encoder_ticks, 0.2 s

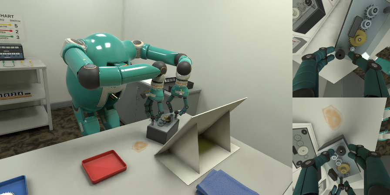R joints 92 42 -63 98 -99 96 87, 485 -63 126, 1 -1 -100, -97 24 -1, 34, tips 0 -26 146, 12 25 147, -12 25 147. L joints 95 44 -66 88 -95 92 -88, 529 84 124, -1 -1 -100, -88 -48 1, 33, tips 0 26 145, 12 -24 147, -12 -25 147. Torso joints 431. Base. Camera 936 -712 519, -58 74 -35, 76 64 9
3094,2528,1337,3161,920,3143,3041,34,0,-26,146,12,25,147,-12,25,147,3130,2546,1291,3048,962,3090,1052,33,0,26,145,12,-24,147,-12,-25,147,431,0,0,2048

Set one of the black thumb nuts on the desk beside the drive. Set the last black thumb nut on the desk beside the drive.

3081,2521,1355,3158,911,3159,3376,34,0,-25,146,12,25,147,-12,25,147,3137,2549,1281,3048,968,3085,715,33,0,26,145,12,-24,146,-12,-25,147,431,0,0,2048
